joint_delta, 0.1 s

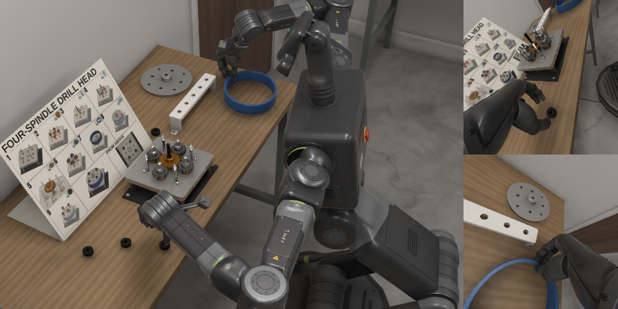R joints 131 89 -115 132 -109 87 -108, 375 -379 53, -19 11 -98, 85 -49 -22, 0, tips 14 38 124, 24 53 125, 4 54 125, -10 43 56, -22 42 51. L joints 115 88 -102 123 110 -60 -29, 385 295 63, 0 0 -100, -50 86 0, 39, tips 15 -20 125, 24 -74 126, 6 -74 126, -10 -40 66, -21 -39 59. Torso joints 184. Camera -45 1357 1391, 17 -71 -68, -97 -23 0

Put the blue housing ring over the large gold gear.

R501492504484525506490499t505537480i496482492m501484491r500500500l500500500 L500500500500500500500499t500500500i500500500m500500500r500500500l500500500
